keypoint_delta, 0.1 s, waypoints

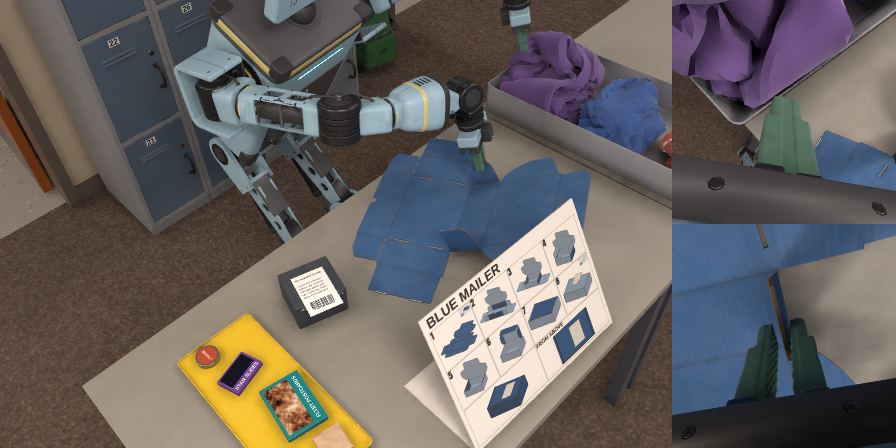R 260 1107 1256, 24 97 -8, 35 -1 94, 12. L 401 949 1523, 21 98 -2, -13 1 -99, 0. Base. Camera 1188, -7 72 70, 100 9 0

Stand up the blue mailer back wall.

R500500501497500489504500508 L501499500499501500499501500 B500500500
